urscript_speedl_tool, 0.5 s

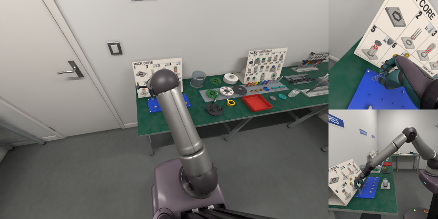R -103 668 681, 0 100 0, -11 0 99, 10, tips 15 35 124, 24 61 125, 6 60 126, -10 40 63, -21 39 57. Base. Head -9 52. Camera 1517, 0 79 62, 100 0 0

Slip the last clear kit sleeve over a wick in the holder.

speedl(in_tool([0.000, -0.001, -0.018, 0.00, 0.00, 0.00]), a=5)
rq_move(255)
set_thumb([0.000, 0.000, 0.000])
set_index([0.000, 0.000, 0.000])
set_middle([0.000, 0.000, 0.000])
set_ring([0.000, 0.002, -0.001])
set_little([-0.001, 0.002, -0.003])
set_base([0.000, 0.000, 0.000])
set_head([0.00, 0.00])
